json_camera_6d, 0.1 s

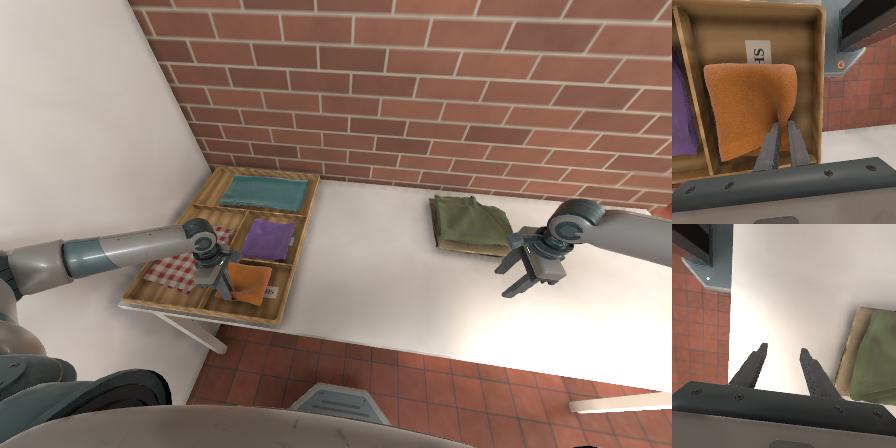R 465 160 669, 0 64 77, 14 -76 63, 60. L -348 223 785, 0 75 66, -4 66 -75, 15. Base. Head 8 50. Camera 1577, 0 -64 -77
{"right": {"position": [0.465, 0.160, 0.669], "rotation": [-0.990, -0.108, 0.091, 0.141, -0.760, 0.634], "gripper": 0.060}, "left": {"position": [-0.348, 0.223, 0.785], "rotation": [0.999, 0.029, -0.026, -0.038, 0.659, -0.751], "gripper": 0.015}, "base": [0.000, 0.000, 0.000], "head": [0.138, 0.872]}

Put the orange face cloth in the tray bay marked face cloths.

{"right": {"position": [0.465, 0.160, 0.669], "rotation": [-0.990, -0.108, 0.091, 0.141, -0.760, 0.635], "gripper": 0.060}, "left": {"position": [-0.348, 0.222, 0.791], "rotation": [0.999, 0.030, -0.024, -0.038, 0.684, -0.728], "gripper": 0.008}, "base": [0.000, 0.000, 0.000], "head": [0.137, 0.872]}
